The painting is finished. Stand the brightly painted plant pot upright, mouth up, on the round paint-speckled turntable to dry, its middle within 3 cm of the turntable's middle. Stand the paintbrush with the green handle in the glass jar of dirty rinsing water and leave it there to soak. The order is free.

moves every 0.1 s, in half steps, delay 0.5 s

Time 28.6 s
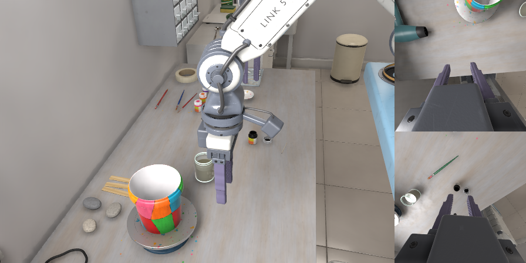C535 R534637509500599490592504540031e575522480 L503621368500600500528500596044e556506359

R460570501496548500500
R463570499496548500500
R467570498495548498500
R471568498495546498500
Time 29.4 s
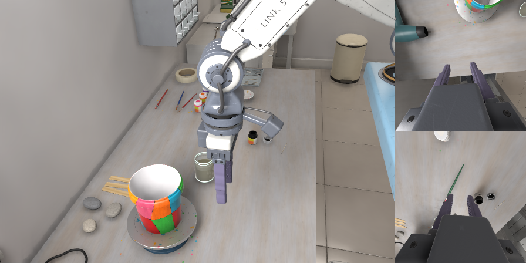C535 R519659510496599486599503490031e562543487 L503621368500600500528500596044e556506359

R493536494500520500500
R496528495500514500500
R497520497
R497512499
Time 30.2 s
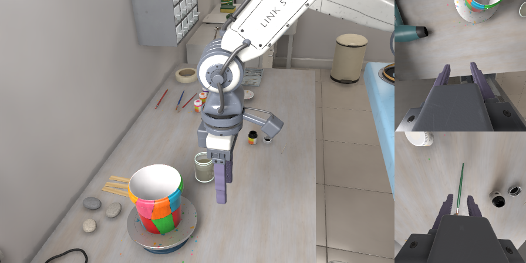C535 R515675509493599485591500458031e558556489 L503621368500600500528500596044e556506359

hold
hold
R499506498
R499514496
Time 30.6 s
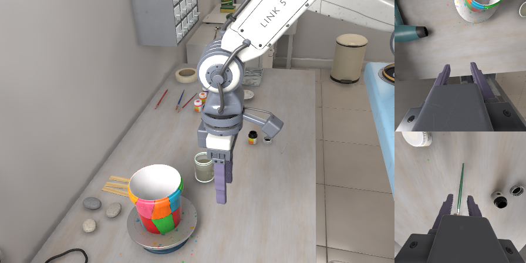C535 R514676509492599485590500457031e557558489 L503621368500600500528500596044e556506359

R498524494
R498532494
R498536494
R498538494
R498536494
R498532494
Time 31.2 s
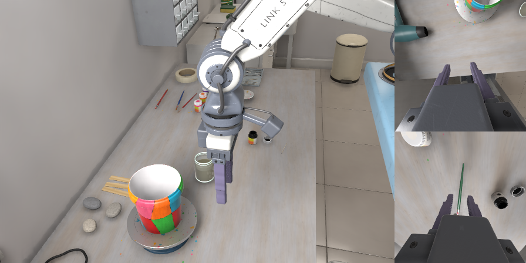C535 R514677509492599485590500457031e557559489 L503621368500600500528500596044e556506359

R500526496
R499518498
hold
R500506500
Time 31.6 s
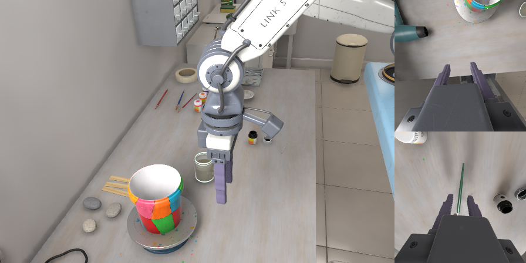C535 R514682508492599485590500457031e556563489 L503621368500600500528500596044e556506359

hold
hold
hold
R500500500500500500495
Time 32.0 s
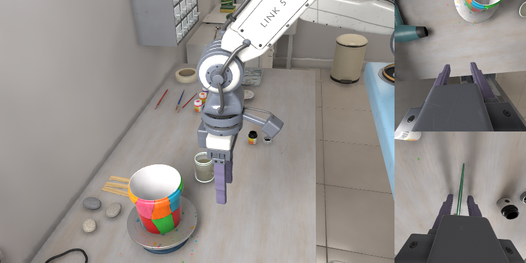C535 R514686507492599485590500457031e555566490 L503621368500600500528500596044e556506359

hold
R500500500500500500495
hold
R500500500500500500495
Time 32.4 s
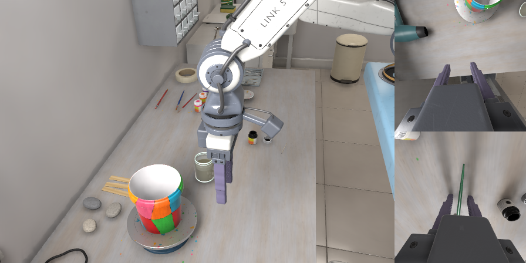C535 R514687507492599485590500457031e555567490 L503621368500600500528500596044e556506359

hold
R500500500500500500495
hold
R500500500500500500496
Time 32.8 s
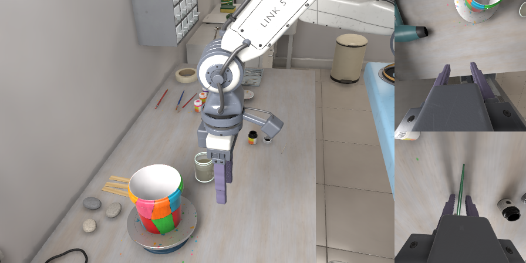C535 R514687507492599485590500457022e555567490 L503621368500600500528500596044e556506359

hold
R500500500500500500497
hold
hold
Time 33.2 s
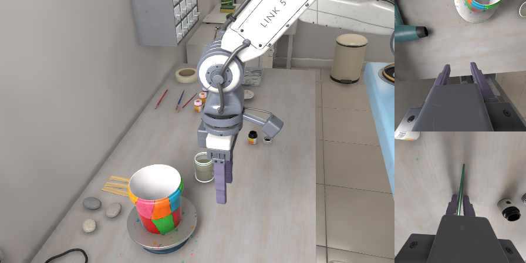C535 R514687507492599485590500457012e555567490 L503621368500600500528500596044e556506359

hold
hold
hold
hold
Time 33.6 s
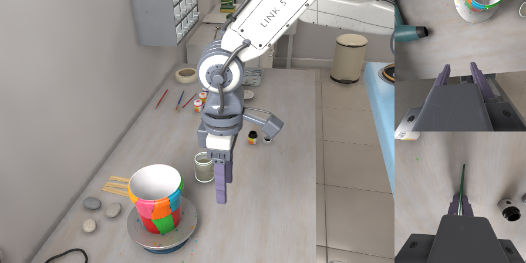C535 R514687507492599485590500457007e555567490 L503621368500600500528500596044e556506359

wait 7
R500496500
R500492500
R500482500
R499470498
R499458498
R499450496502498499500
R499440496506494500500
R498432494511492500500
R494422491515490500500
R493418488519488499500
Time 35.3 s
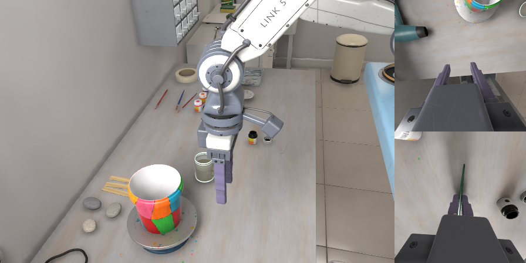C535 R514685507492599485590500457007e555565489 L503621368500600500528500596044e556506359

R489416483523484499500
R486416480527482498500
R482420475530480499500
R480422471532480498500
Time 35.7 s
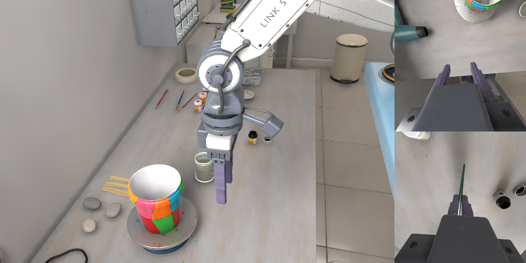C535 R513677507493599487591501459007e556557487 L503621368500600500528500596044e556506359

R478428466532480498500
R475432463532480498500
R472440462532480498500
R471446460532480498500
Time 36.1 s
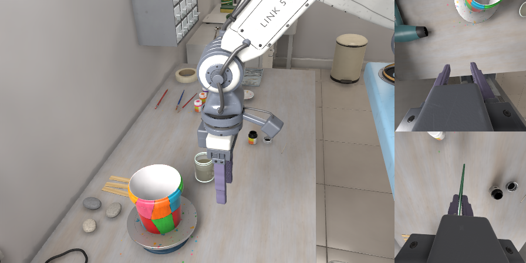C535 R512664505493600498594506466007e557545481 L503621368500600500528500596044e556506359

R472452457532480498500
R472456455532480498500
R471462453534480499500
R468468452534480499500
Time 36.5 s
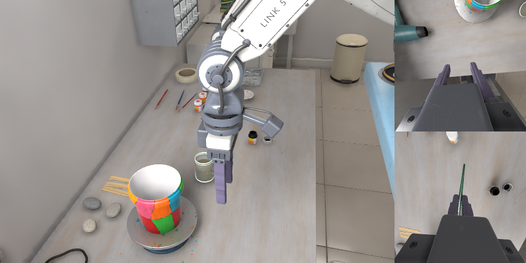C535 R509653500493599514597510477007e557535470 L503621368500600500528500596044e556506359

R470472452534480499500
R468474452532480500500
R468478452532480500500
R468482450532480500500
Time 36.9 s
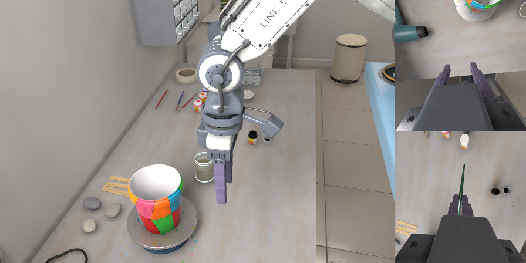C535 R505645494492595529599512490007e557530460 L503621368500600500528500596044e556506359

R468488450532480498500
R470490452532478498500
R472494455532478498500
R472496457532478500500
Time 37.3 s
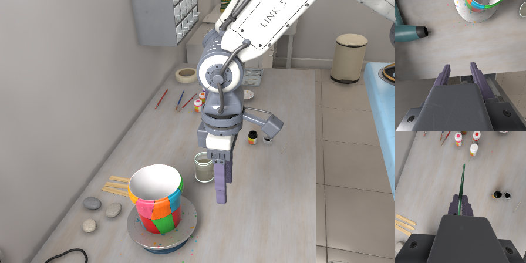C535 R500640486488589545599512502007e555529450 L503621368500600500528500596044e556506359

R476500460532480500500
R479502463532480500500
R483504468530482499500
R485504474528484500500
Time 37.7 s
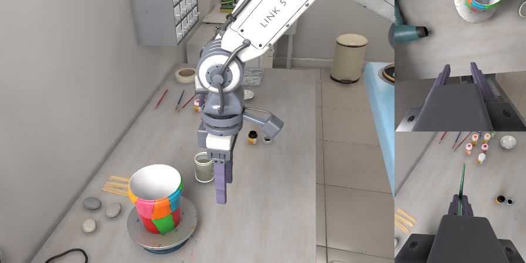C535 R495638479483580558598510515007e553531441 L503621368500600500528500596044e556506359

R487504479522486500500
R491504482517488500500
R492506486513490499500
R495506487
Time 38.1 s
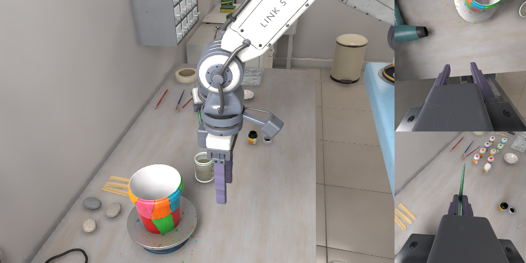C535 R491638472476569568596506527007e551535433 L503621368500600500528500596044e556506359

hold
R498504494
R499502498502500499500
hold
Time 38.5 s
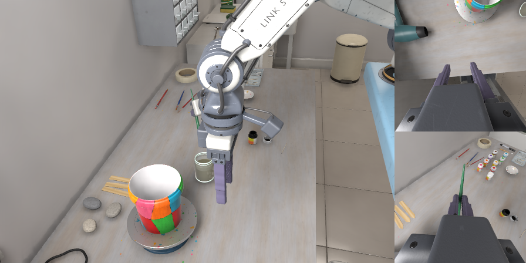C535 R489638469471560574593502535007e549539428 L503621368500600500528500596044e556506359

hold
hold
R501502497
R501504497
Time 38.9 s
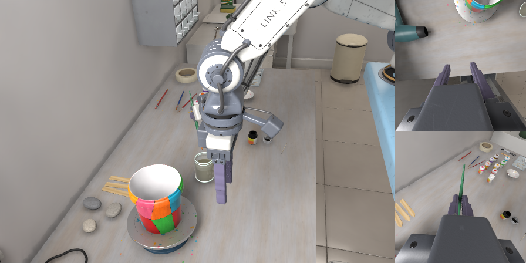C535 R489639467469558575593500538007e548541427 L503621368500600500528500596044e556506359

R501510497
R501514497
R502520495
R503526492
R505534491
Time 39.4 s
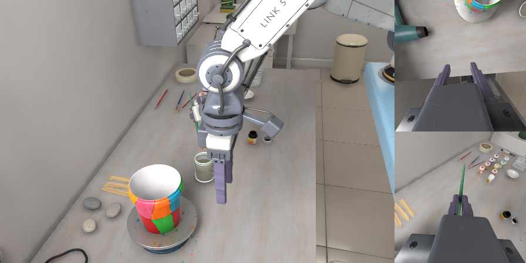C535 R489639467469557576593500538007e548542426 L503621368500600500528500596044e556506359

R505538491
R505542490
R505544490
R505544490
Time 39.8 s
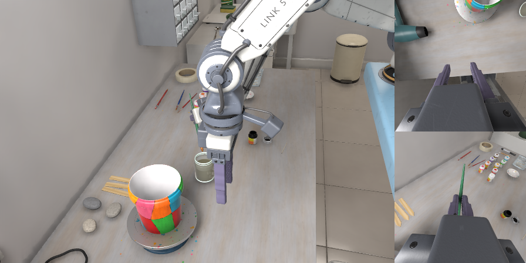C535 R489641467469557576593500538007e547543426 L503621368500600500528500596044e556506359

R506546489
R506546487
R506544487
R504540488
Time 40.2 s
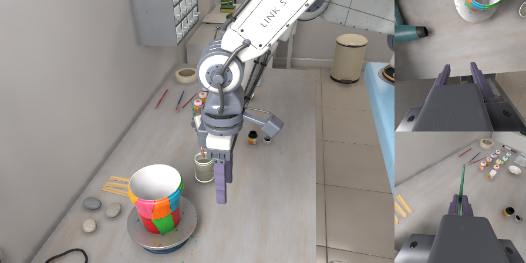C535 R490647465469557576593499538007e546547425 L503621368500600500528500596044e556506359

R503536490
R503532492
R502526493
R502518495
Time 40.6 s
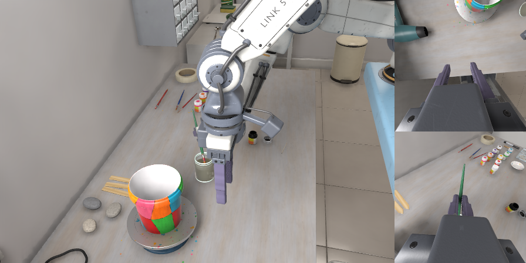C535 R490654464469557576593500538007e544553423 L503621368500600500528500596044e556506359

R501512497
hold
hold
hold
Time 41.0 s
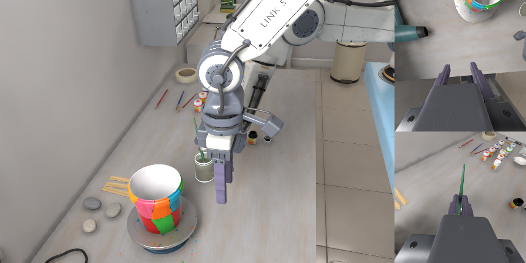C535 R491660462469557576593500538007e543558421 L503621368500600500528500596044e556506359

hold
R500500500500500500533
hold
hold
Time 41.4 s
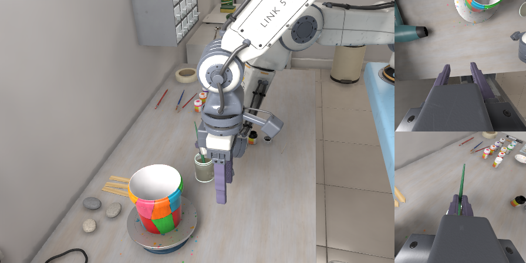C535 R491662461469557576593500538007e543560421 L503621368500600500528500596044e556506359

hold
hold
hold
R501498497
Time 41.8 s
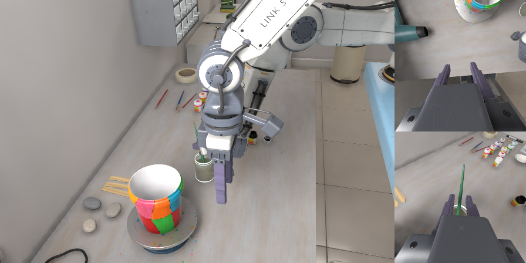C535 R491662461469557576593500538038e542560421 L503621368500600500528500596044e556506359

hold
R503494492
R505492490
R507486486
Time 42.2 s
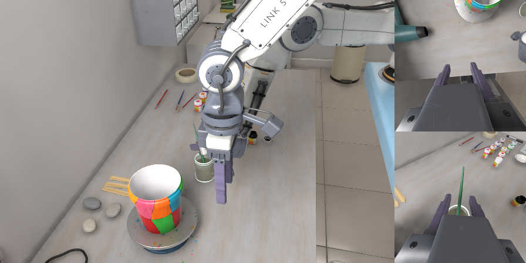C535 R491662461469557576593500538040e542560421 L503621368500600500528500596044e556506359

R510482483497498499500
R514478482494496496500
R518474480491494493500
R522470480486494491500
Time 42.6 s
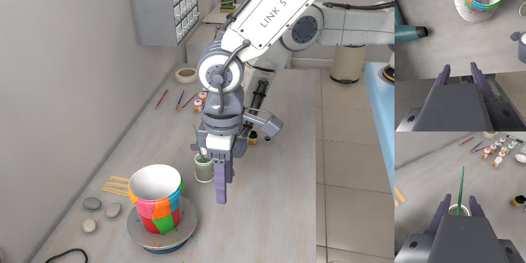C535 R491662461469557576593500538040e543560421 L503621368500600500528500596044e556506359

R528466483483492490500
R530464484480490487500
R536462488476488484500
R538462492473486481500
